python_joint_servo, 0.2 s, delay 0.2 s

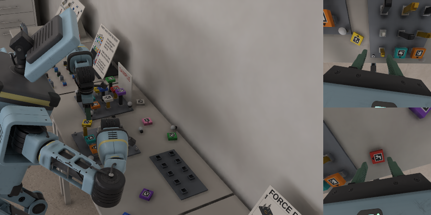R joints 98 62 -79 136 80 -92 80, 359 -251 60, 0 0 -100, -14 -99 0, 57. L joints 132 26 -101 123 -82 79 82, 371 67 126, 0 0 -100, -22 -98 0, 57. Torso joints 403. Base. Camera -59 -1319 1114, 43 72 -55, 88 -48 6
right.servo_j([1.706, 1.089, -1.372, 2.367, 1.391, -1.613, 1.404])
right.gripper.move(0.057)
left.servo_j([2.296, 0.452, -1.764, 2.148, -1.424, 1.381, 1.440])
left.gripper.move(0.057)
torso.move(0.403)
base.move(0.000, 0.000, 0.000)

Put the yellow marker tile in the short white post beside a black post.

right.servo_j([1.695, 1.088, -1.380, 2.362, 1.380, -1.606, 1.402])
left.servo_j([2.294, 0.514, -1.787, 2.167, -1.435, 1.375, 1.700])
torso.move(0.407)
